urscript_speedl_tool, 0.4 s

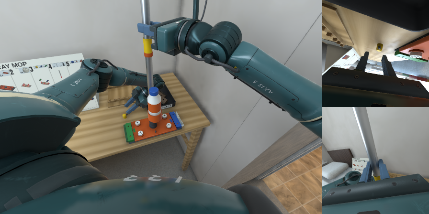R -40 108 408, -73 3 68, 68 0 73, 21. L -174 512 490, -74 62 -25, 36 5 -93, 38. Base. Head 32 46. Camera 566, 0 72 70, 100 0 0

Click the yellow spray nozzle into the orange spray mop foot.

speedl(in_tool([0.000, 0.000, 0.000, 0.00, 0.00, 0.00]), a=5) # right
rq_move(255) # right
speedl(in_tool([0.000, 0.015, 0.012, -0.03, -0.12, 0.10]), a=5) # left
rq_move(167) # left
set_base([0.000, 0.000, 0.000])
set_head([0.00, 0.00])
